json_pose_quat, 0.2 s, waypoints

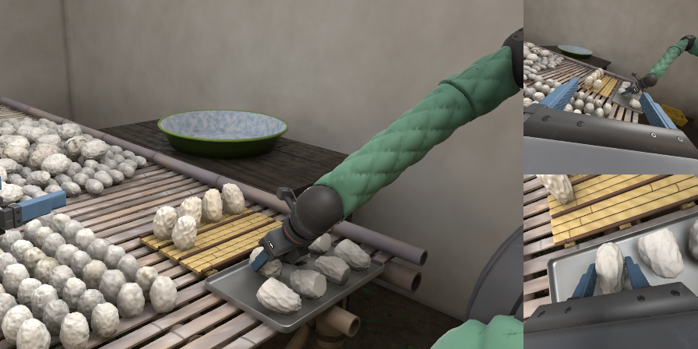R 800 61 36, 61 15 -78, 23 -97 0, 49. L 670 518 304, 58 -81 -7, -81 -58 1, 110. Camera -47 557 561, 83 -46 -32, -48 -88 4
{"right": {"position": [0.800, 0.061, 0.036], "rotation": [0.040, -0.936, -0.109, -0.332], "gripper": 0.049}, "left": {"position": [0.670, 0.518, 0.304], "rotation": [0.316, 0.653, -0.330, 0.604], "gripper": 0.110}}

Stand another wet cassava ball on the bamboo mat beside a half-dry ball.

{"right": {"position": [0.810, 0.063, 0.061], "rotation": [0.065, -0.942, -0.065, -0.321], "gripper": 0.047}, "left": {"rotation": [0.315, 0.653, -0.330, 0.605]}}
